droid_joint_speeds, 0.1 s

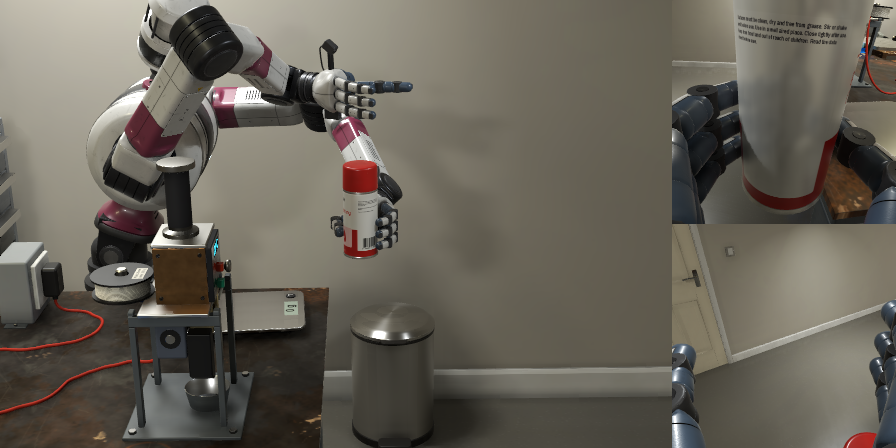R joints 170 29 54 131 -131 -101 -152, 614 -227 360, 88 -48 0, -48 -88 0, 126, tips 0 -76 145, 23 74 146, 0 74 146, -23 74 147. L joints 116 -3 59 73 56 -40 -46, 565 -289 111, -17 -99 0, -99 17 0, 58, tips 0 41 145, 23 -34 147, 0 -34 147, -23 -34 147. Torso joints 109. Camera 564 -2130 761, -2 95 -33, 100 2 -2

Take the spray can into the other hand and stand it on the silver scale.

[0.00, -0.01, 0.00, -0.01, 0.00, 0.00, 0.00, 0.00, 0.000, 0.000, 0.000, 0.000, 0.000, 0.000, 0.000, 0.000, 0.000, 0.000, 0.000, 0.000, -0.16, -0.06, 0.32, 0.38, 0.23, 0.51, -0.50, 0.66, 0.000, 0.000, 0.000, 0.000, 0.000, 0.000, 0.000, 0.000, 0.000, 0.000, 0.000, 0.000, 0.000]
